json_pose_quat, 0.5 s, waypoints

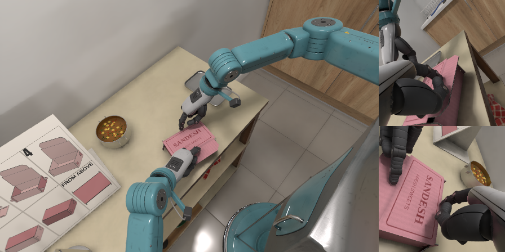R 503 -38 895, -8 -12 -99, 58 80 -14, 0, tips 33 78 94, 29 110 122, 5 40 64. L 425 105 878, 7 -21 -97, -32 92 -22, 0, tips 33 -78 95, 28 -110 121, 6 -41 64. Base. Camera 240 245 1511, 38 -34 -86, -74 -68 -5
{"right": {"position": [0.503, -0.038, 0.895], "rotation": [0.018, -0.306, -0.949, 0.069], "gripper": 0.000, "thumb": [0.033, 0.078, 0.094], "index": [0.029, 0.110, 0.122], "middle": [0.005, 0.040, 0.064]}, "left": {"position": [0.425, 0.105, 0.878], "rotation": [0.019, -0.166, 0.980, -0.111], "gripper": 0.000, "thumb": [0.033, -0.078, 0.095], "index": [0.028, -0.110, 0.121], "middle": [0.006, -0.041, 0.064]}, "base": [0.000, 0.000, 0.000]}

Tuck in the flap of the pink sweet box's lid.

{"right": {"position": [0.503, -0.038, 0.887], "rotation": [0.018, -0.305, -0.950, 0.069], "thumb": [0.032, 0.078, 0.094], "middle": [0.005, 0.040, 0.065]}, "left": {"position": [0.410, 0.114, 0.851], "rotation": [0.016, -0.116, 0.983, -0.138], "thumb": [0.033, -0.077, 0.095], "index": [0.028, -0.109, 0.122], "middle": [0.006, -0.041, 0.063]}}
